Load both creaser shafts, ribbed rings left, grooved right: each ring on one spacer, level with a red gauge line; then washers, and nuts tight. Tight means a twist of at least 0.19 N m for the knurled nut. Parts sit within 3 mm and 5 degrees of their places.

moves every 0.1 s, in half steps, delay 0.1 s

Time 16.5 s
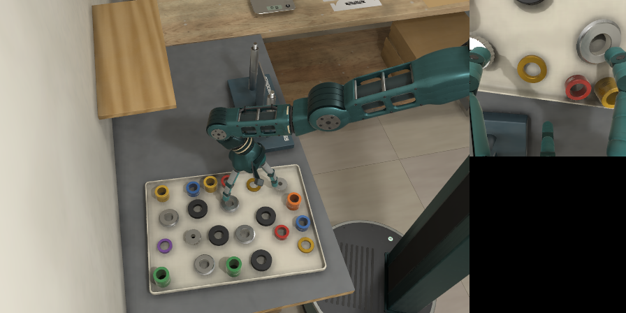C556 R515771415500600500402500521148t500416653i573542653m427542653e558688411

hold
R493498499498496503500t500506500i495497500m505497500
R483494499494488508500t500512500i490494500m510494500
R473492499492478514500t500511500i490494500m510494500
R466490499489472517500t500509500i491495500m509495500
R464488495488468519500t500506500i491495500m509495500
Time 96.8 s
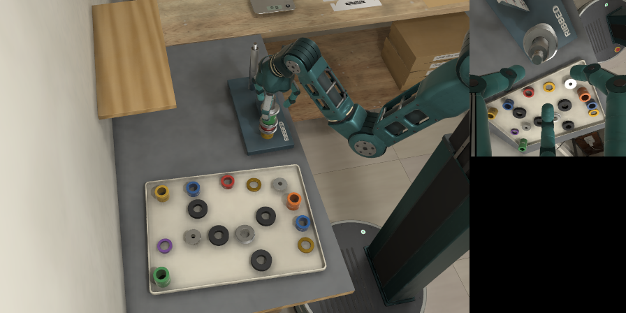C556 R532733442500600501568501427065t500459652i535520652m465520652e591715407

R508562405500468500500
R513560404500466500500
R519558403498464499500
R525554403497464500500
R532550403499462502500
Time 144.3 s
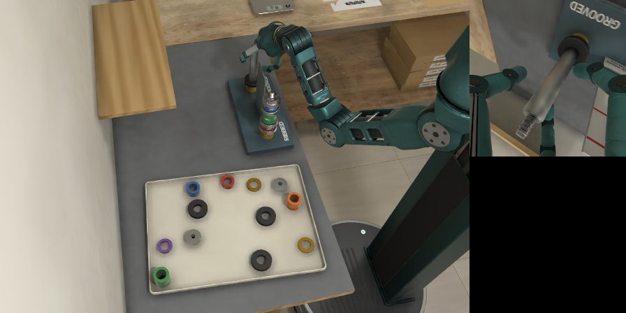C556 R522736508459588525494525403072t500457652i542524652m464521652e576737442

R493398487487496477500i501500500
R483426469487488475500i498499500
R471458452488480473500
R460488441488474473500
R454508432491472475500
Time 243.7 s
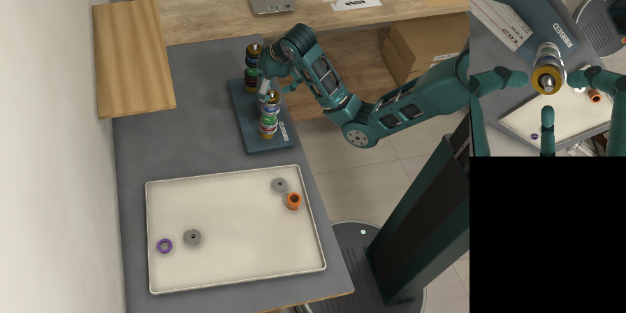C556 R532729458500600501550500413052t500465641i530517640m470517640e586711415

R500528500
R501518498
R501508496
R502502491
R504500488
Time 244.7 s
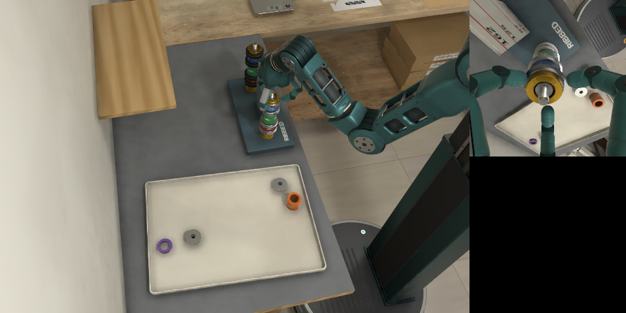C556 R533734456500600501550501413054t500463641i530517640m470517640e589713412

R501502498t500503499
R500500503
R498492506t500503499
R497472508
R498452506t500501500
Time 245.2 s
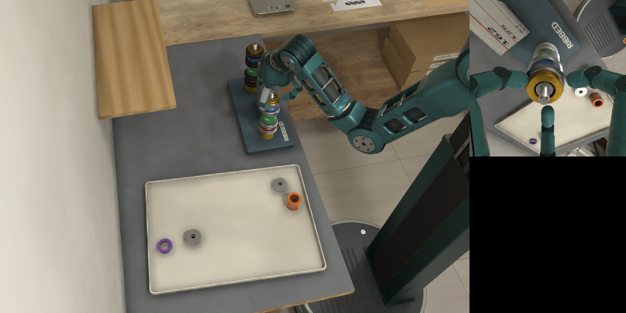C556 R533733457500600500550500413052t500466640i530517640m470517640e587712413

R498448503t500499500
R499456502
R500474500t500499500
R500490500
hold
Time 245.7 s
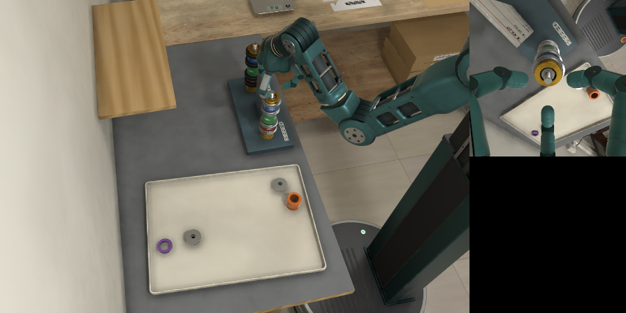C556 R533722457500600501550500413052t500465640i530517640m470517640e583709416

hold
Rt500499501i501501501
Rt500493505i506503505m494503505
Rt500479512i519511512m481511512
Rt500464512i532518512m468519513
Rt500464507i531518507m469518507
Rt500472501i525514501m475514501
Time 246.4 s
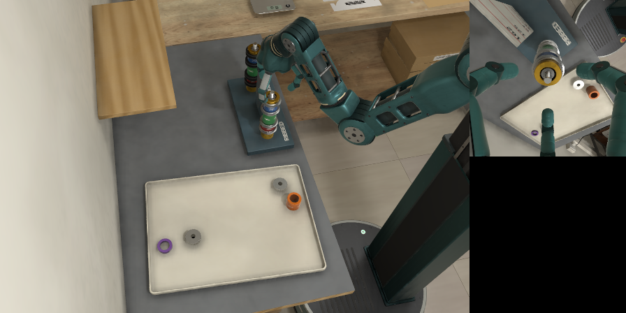C556 R532722458500600500550500413110t500436653i554531653m445532654e583709416

hold
hold
Rt500497499
Rt500499500
R501500496t500506500i498499500m503499500
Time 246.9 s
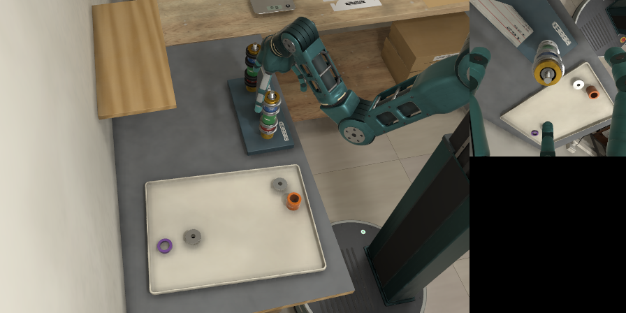C556 R533722458500600500550500413148t500415652i573542653m427542653e583709416

R498500476500496500500t500514500i493496500m507496500
R497502452500494500500i490494500m510494500
R494518429500492500500t500509499i491495499m509495499
R494536417500492500500t500505500i491495499m509495499
R496552416498492499500t500505500i491495499m509495499
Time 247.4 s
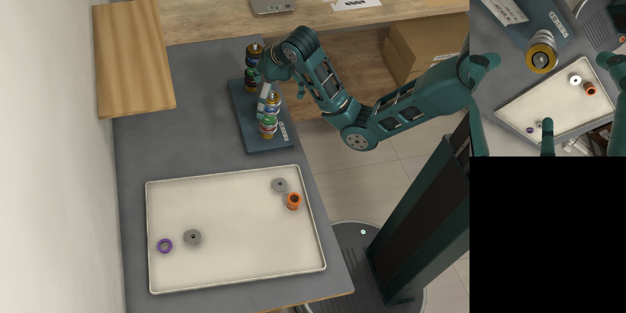C556 R532725446500600501554501416125t500430652i562536653m438536653e586713409

R502564423500490500500t500505500i490494500m510494500
R505572431500490500500t500506500i489494500m511494500
R509576436500492500500t500507500i489494500m511494500
R512580441499492502500t500508500i489494500m511494500
R520582445499492502500t500508500i489494500m511494500
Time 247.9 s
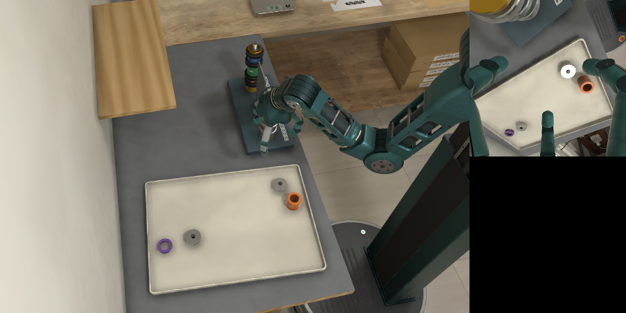C556 R533743427500600501561501421095t500439652i546527652m454527652e601718398

R526582447499492502500t500508500i490494500m510494500
R528578451500492500500t500508500i490494500m510494500
R525560464499492502500t500509500i491495500m509495500
R521544476497494500500t500512500i496498500m504498500
R511524486t500512500i496498500m504498500
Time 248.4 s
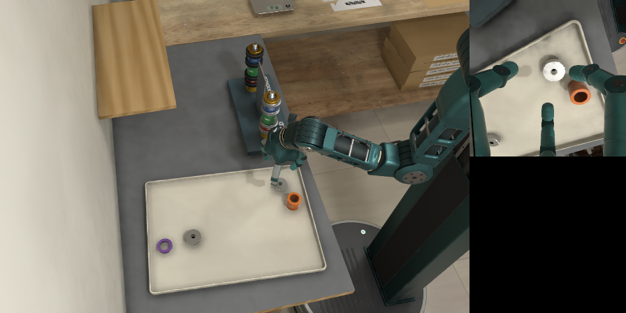C556 R539763415500600501566501425064t500453652i532518652m468518652e615720395

Rt500512500
Rt500502499i494496499m506496499
Rt500501500i499500500m501500500
R500502500t500502500i498499500m502499500
R500514500t500501500i502501500m498501500
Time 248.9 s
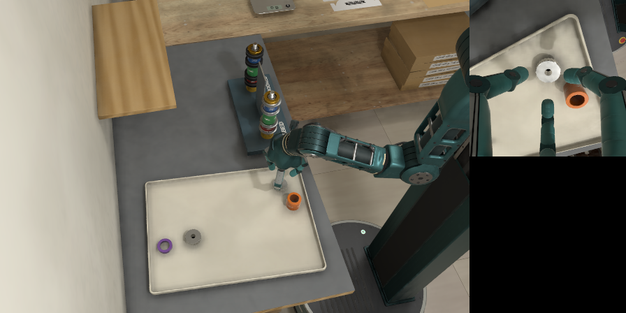C556 R540765413500600500567500426050t500463652i528516652m472516652e616720395

R503530500t500501500i499499500m501499500
R503538500t500501500i501501500m499501500
R501540498
R500536500
R500530500t500501500
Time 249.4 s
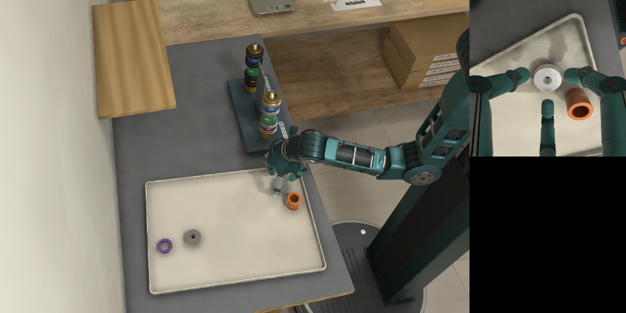C556 R540773413500600500567500426050t500466652i528516652m472516652e617720394

R500518500
hold
hold
hold
Rt500505500i496498500m504498500
Rt500511500i491495500m509495500
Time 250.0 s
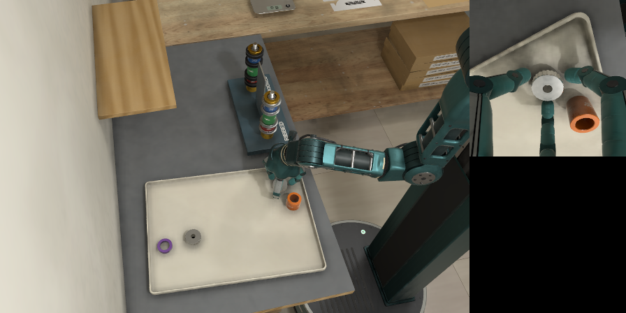C556 R540776413500600500567500426050t500467652i529517652m471517652e618720394

Rt500511500i490494500m510494500
Rt500502499i496498499m504498499
Rt500504497i493496496m507496496
Rt500506496i492495495m509495495
R500494500t500505498i494497497m506496497
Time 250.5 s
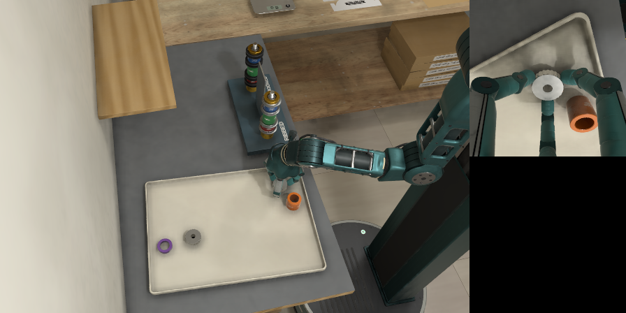C556 R540776413500600500567500426038t500473652i523513652m476514652e618720394

R500484500
R500468500t500505498i493496497m508495497
R500452500t500506498i492495497m509495496
R498446499t500507498m509494496
R498454499m509494496
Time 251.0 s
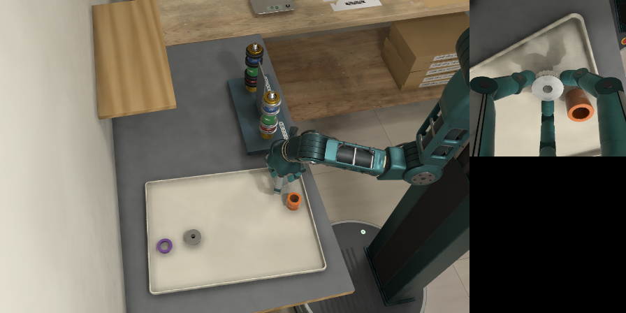C556 R540768413500600500567500426037t500473652i523513652m476514652e617720394

R498470499
R500486500
hold
hold
R488478516500502500500
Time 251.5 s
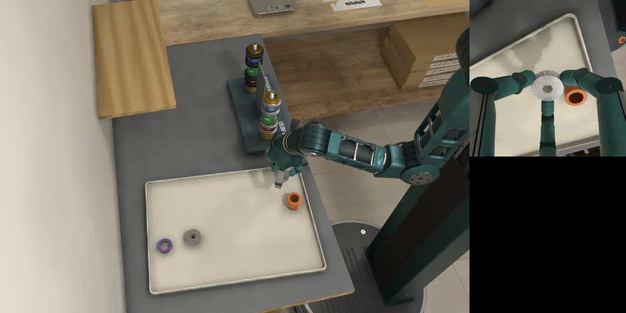C556 R540763413500600500567500426037t500473652i523513652m477514652e616720395

R476454532500504500500
R468432548498504499500
R468420558498506499500
R471412566
R477410568500504500500
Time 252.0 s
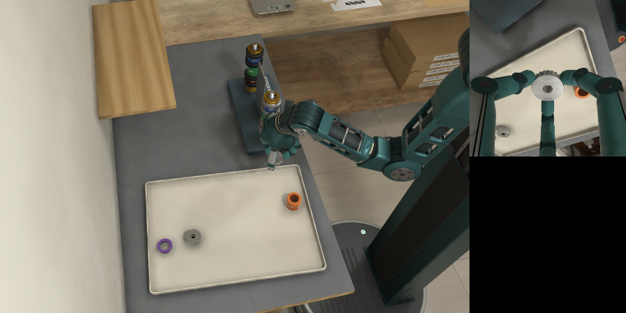C556 R533748424500600499564499423037t500473652i523513652m477514652e601718399

R486410573
R495412575
R503418578
R506424580
R510440579503500500500
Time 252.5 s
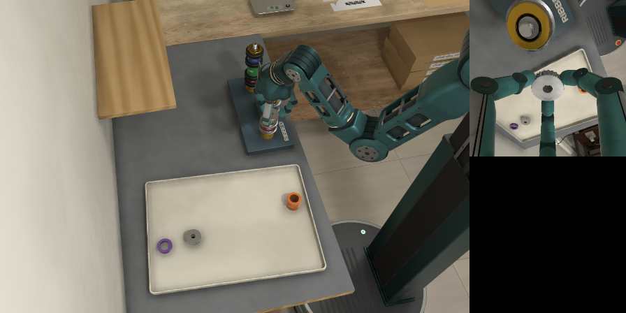C556 R531725444500600499563499422037t500473652i523513652m477514652e585711412

R511460571
R506494548i492494497m508494497
R503520522i492494497m508494497
R501522506i492494497m508494497
Rm509493496
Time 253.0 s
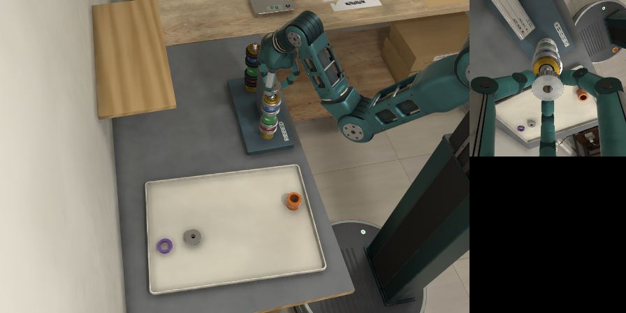C556 R533721458500600500563499422037t500473652i523513652m476514652e584709417

R500500497502500501500i492494496m509493496
Ri492494496m508493496
Ri492494496m508493496
R502500501i492494497m508493496
R500502500i492494497m508493496
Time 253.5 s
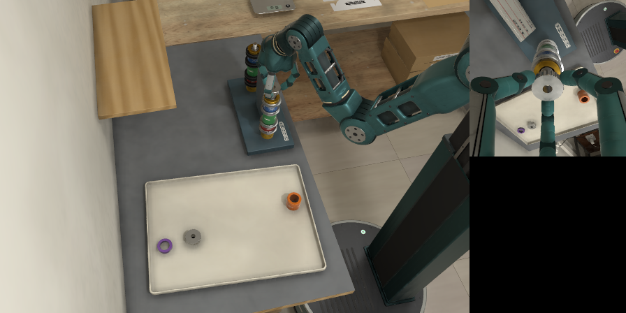C556 R533722457500600500563500422037t500473652i523513651m477514652e584710417

R499504502i493494497m508493497
R499506502i492494497m508493497
R500508500i492494497m508493497
R500508500i492494496m508493496
R500506500i492494496m508493496
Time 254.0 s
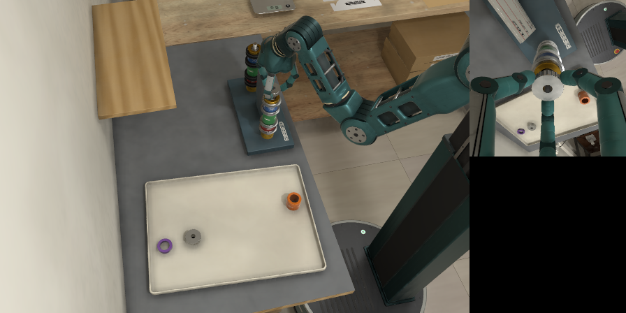C556 R533724458500600500563500422037t500473652i523513652m477514652e585710417

Ri492494496m508493496
Ri493494497m508493496
Ri493494497m508493496
Ri493494497m508493496
R500500500i493494497m508493497
R500504500i493494497m508493497
R498506499500506500500i493494497m508493497
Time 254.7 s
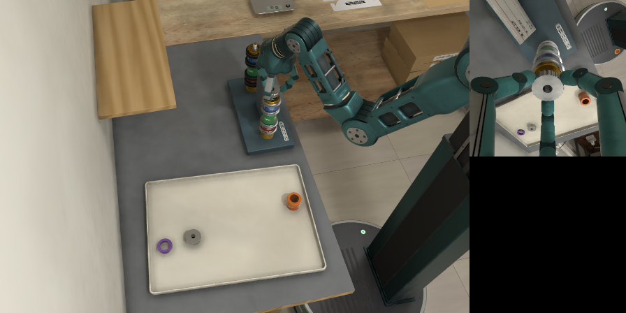C556 R533725458500600500563500422037t500473652i523513652m477514652e585710416

R498506499500538500500i493494497m508492496
R500504497500574500500i493494497m508492496
R500504497500592500500i493494497m508492496
R498504499500588500500t500507497i493494497m507492496
R498502499500556500500i493494497m507493496
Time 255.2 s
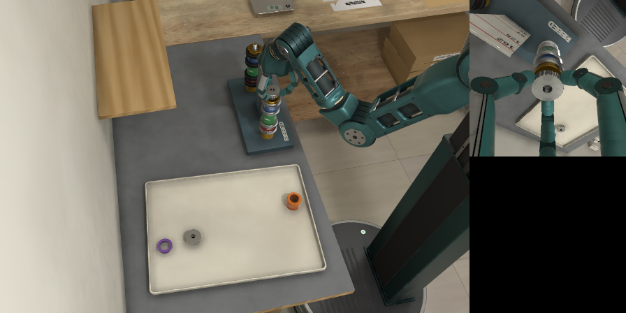C556 R533725458499600500515501401037t500473652i523513652m477513652e580708415

R498502499498522499500i493494497m507493497
Ri493493497m507493497
Ri493493497m507493497
Rt500505499i495495498m505494498
R500506497t500502499i498498499m502498499
R496508495t500499500i501500500m499500500
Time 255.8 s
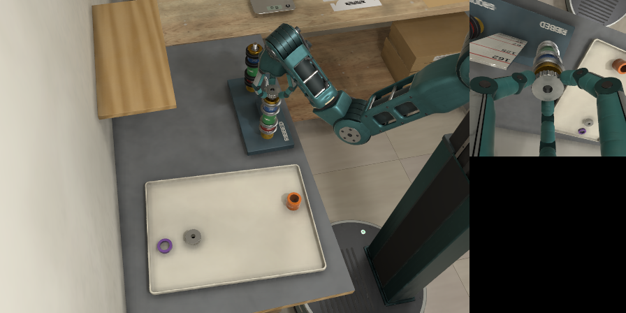C556 R533725458500600500498500400037t500473652i523513652m477513652e579708415

R485512483t500499500i501501500m499501500
R475512473t500499500
R493506479
R517502491t500505498
R536502493t500507498
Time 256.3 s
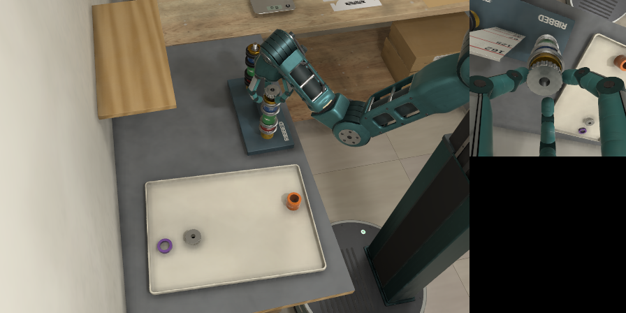C556 R530727455499600501498500400045t500465653i525514652m476514652e579708413

R541502489t500509498
R535502497t500511497
R521500509t500513497
R498500519t500510497
R482500527t500507498
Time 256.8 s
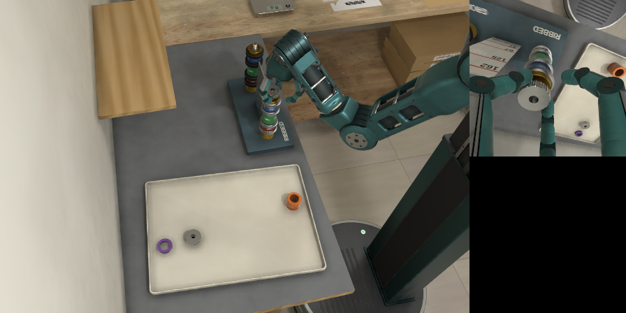C556 R537727456499600500498500400043t500473651i525514652m471517653e583710414

R479500537t500504499
R483500542t500503499m507496498
R484500531t500499500m509495497
R483500509t500495501m510494497
R483496487m508495497
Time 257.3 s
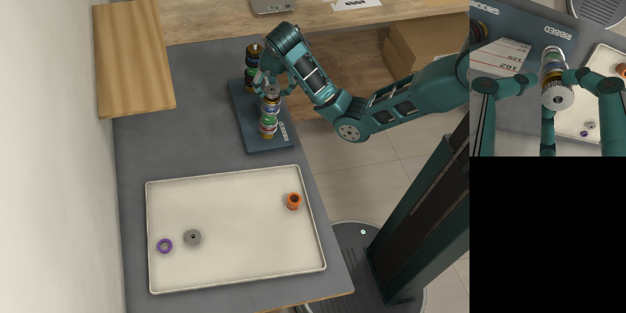C556 R533728463500600499498499400041t500476650i527516652m473515652e579707417

R483496469t500496501
R478498463i494496498
R474500468i492495497
R484500472i491495497m497502501
R502500478500500500500i490494497m496502502
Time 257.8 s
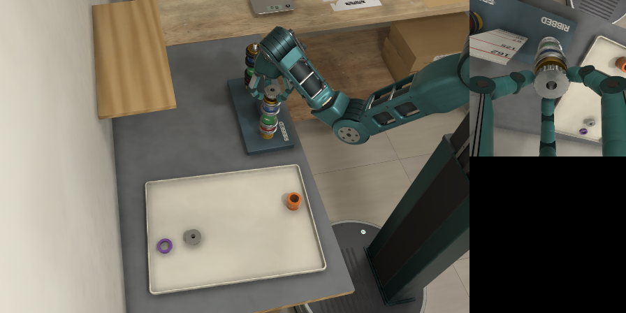C556 R528727456500600500498500400041t500470651i529517652m480512650e577707414

R520500490t500502500m496502502
R534500499t500505499
R544502496t500507498
R547502491t500510498
R536502495t500512498i502501501
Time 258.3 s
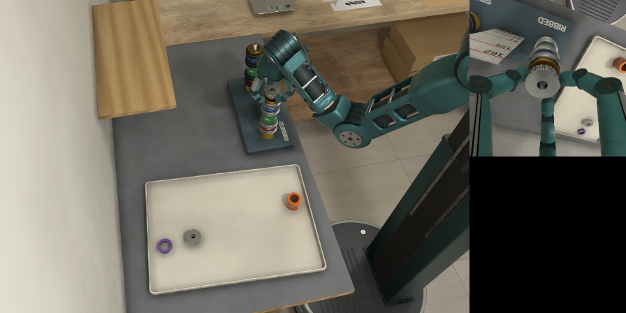C556 R534727455499600501499501400042t500464653i521512650m476514652e582710413

R521502509t500513497i504502501
R497502520t500510497
R482502527
R480500535t500504498m506497498
R484500541m508496497
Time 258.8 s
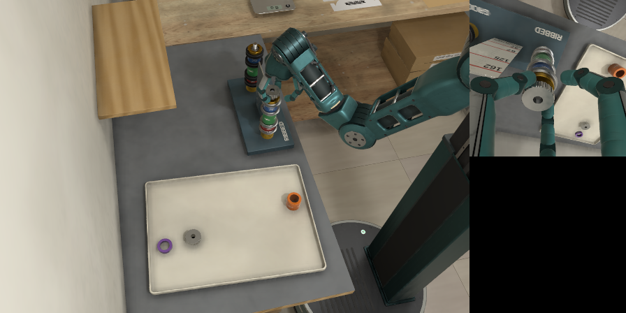C556 R536727458500600500499500400042t500475651i524514651m469518653e581709416

R482500529t500498500m510494497
R481498511t500495502m510494497
R484496488t500494502i499499500m509495497
R485498471i496498499
R477500464i494496499
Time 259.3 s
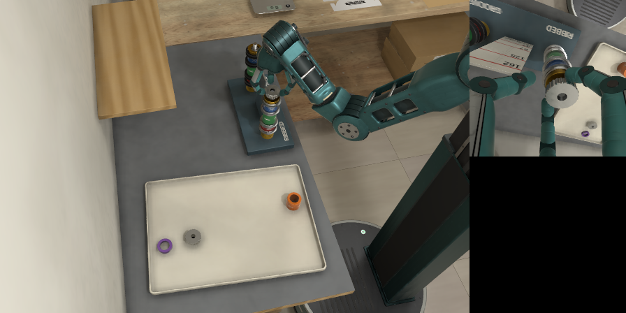C556 R532727462500600500498500400042t500473651i530517653m477514651e578707417

R471500465i492495498
R480500470i490494497m498501501
R502502478i490494497m496503502
R522502492i493496498
R536500500t500504499m497502501
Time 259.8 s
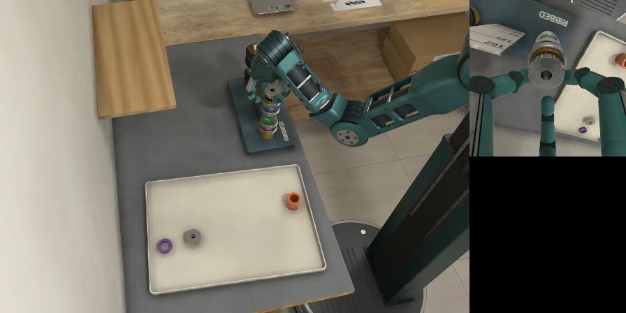C556 R528727454499600501499501400040t500467652i523513651m477513651e578708413

R545502497t500506498
R549502492t500509498
R538502497t500512497i502501500
R522502507t500513497i504502501
R498500519t500510497
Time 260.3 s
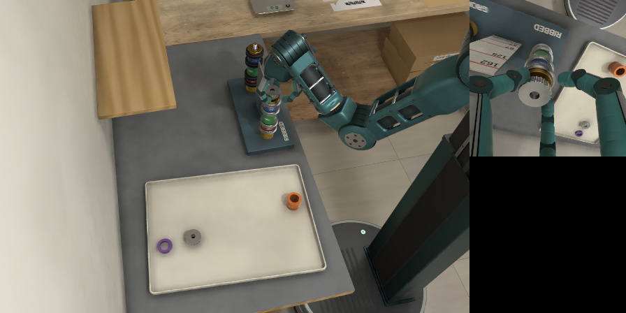C556 R537727455499600500498500400041t500470652i521512651m473516652e583710413

R482500527t500506498i503502501m504498499
R479500537t500503499m505497499
R479500544m508495498
R480502532t500499500m510494497
R480500510t500495501m511494497
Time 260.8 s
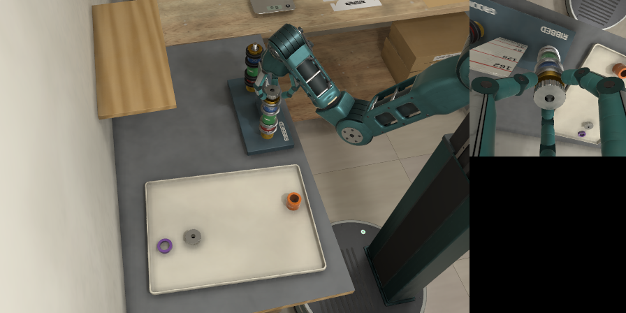C556 R533727462500600500499500400042t500477650i525515652m470518653e579707417

R483496487m509495498
R483498469t500496501i495497499
R478500463i493496498
R473500464i491495497m502499499
R482500471i490494497m497501500
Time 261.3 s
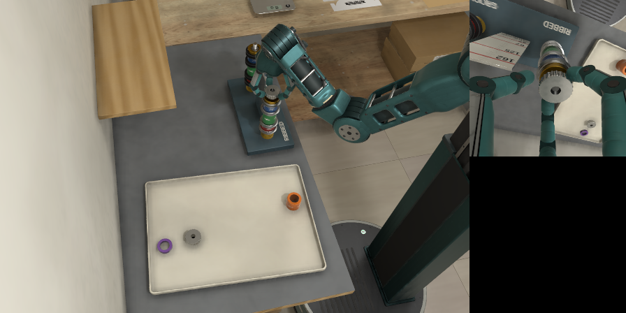C556 R530727457500600500499500400042t500471651i531518653m480512651e577707415

R500500480i490494497m495503501
R521500493t500502500i493496498
R533500500t500504499
R530502500t500506499
R524502498t500509498i498499499
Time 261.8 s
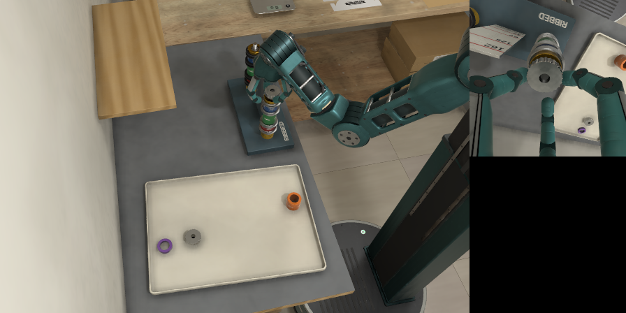C556 R530727455499600501499501400043t500465653i522513651m475514651e579708413

Rt500511498i499499500
Rt500512497i501500500
Rt500512496i503502501
Rt500513496
R513502487t500513496i503502501
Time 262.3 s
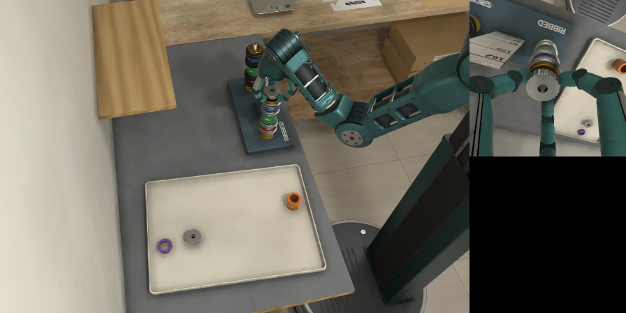C556 R532727456500600501498501400042t500467653i523513651m475514651e580709414

R526502482t500513496
R530502488t500514495
R523500500t500515495
R503500512
R486500522t500510497m505497499
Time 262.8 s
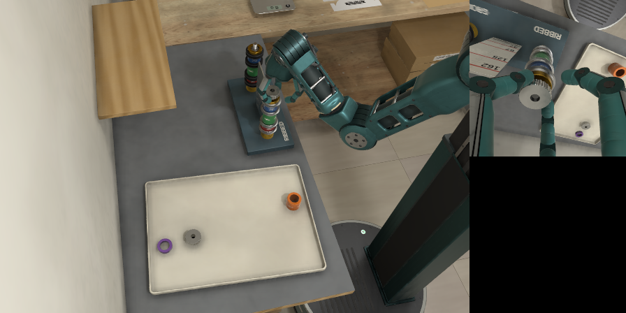C556 R537727456500600500498500400043t500474651i525514651m470517653e583710414

R481500531m507496498
R481500538t500505498m509495498
R477500533t500502499m511493497
R478500516t500496501m512493497
R482498494t500492503m510494497
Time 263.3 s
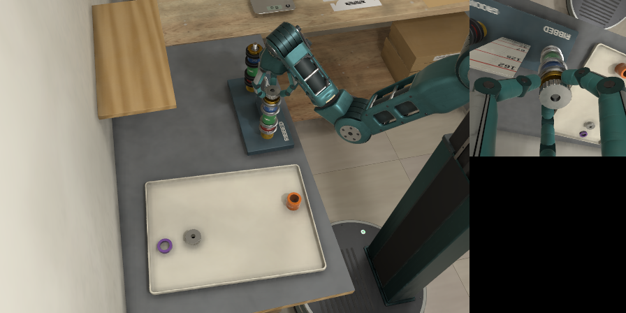C556 R532728462500600500499500400039t500480649i528516652m473515652e579707417

R487498475t500492503i495497499
R480500467i492495498
R473502466i491495498
R479502471t500499500i490494497m498501500
R496500476i489494497m495503502
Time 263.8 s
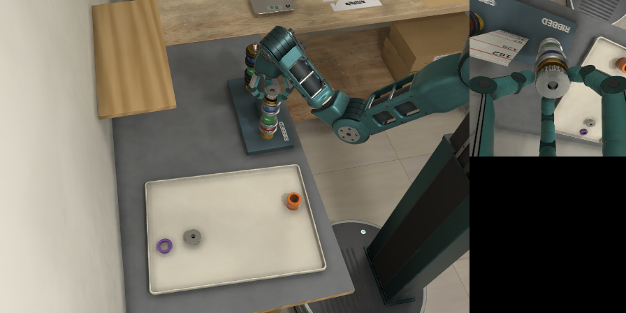C556 R529727456500600500498500400040t500471652i530517653m481511650e577707414

R517500488i490494497
R531500499
R542500497t500506498i497498499m498501500
R551502494t500508498i498499499
R545500497t500512497i499500500
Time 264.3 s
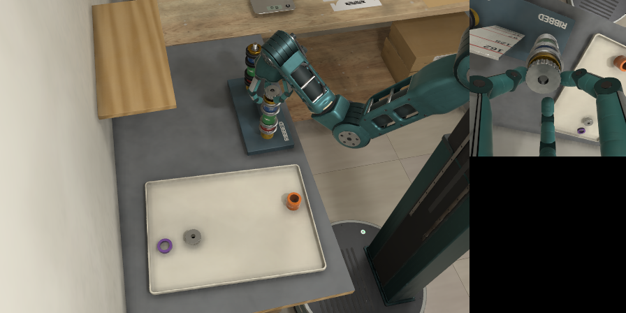C556 R532727455499600501499501400043t500463653i520512650m475514652e581710413

R529500505t500514496i504502501
R503500515t500511496i505503501
R482502524t500506498m504498499
R477500533i502501501m506497499
R480498542t500502500m508496499
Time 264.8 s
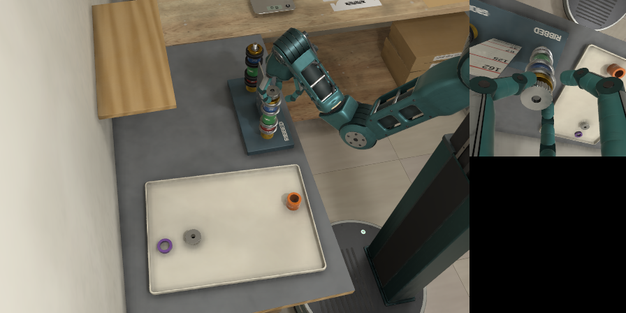C556 R536727457500600500499500400043t500475650i524514651m469518653e581709415

R481502534t500501500m510494497
R479502517t500496501m511494497
R483498492t500495502m509495497
R486498472m506497498
R480500464t500497501i494496498
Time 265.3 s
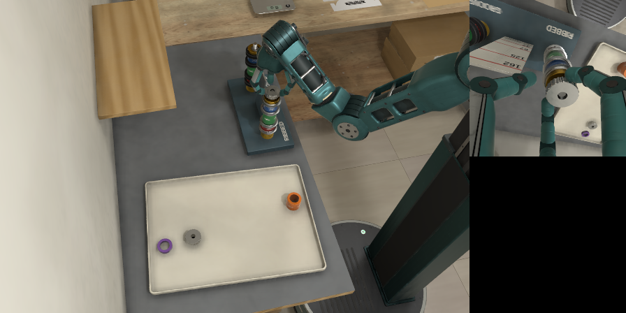C556 R532727462500600500498500400042t500473651i530517653m477513651e578707416

R473500464i492496497m503498499
R479500468t500499500i491495497m499501501
R496500476i491495497m496502502
R516502489i493496497m495503501
R533502500t500505499m497502501
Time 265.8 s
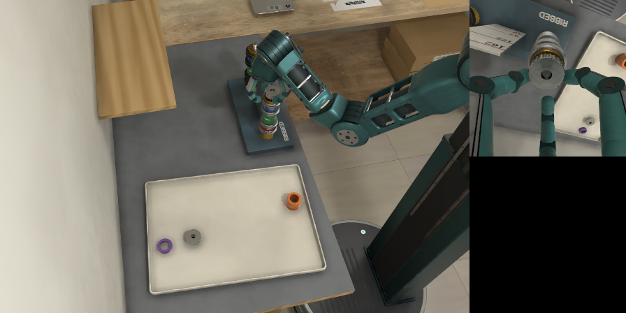C556 R528727454500600501499501400041t500467653i523513651m477513651e578708413

R545502497i498499499
R550502491t500508498i498499500
R541502493t500511497i500500501
R525502504t500513497i503502502
R501500516t500511497
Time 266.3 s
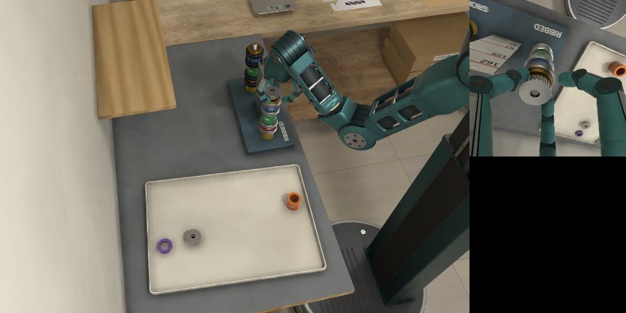C556 R537727455499600500498500400041t500469652i521512650m473515652e583710413

R483500525i503502501m503498499
R479500534m505497498
R479500544
R479500534t500501499m510494497
R479500517t500496501m511494497
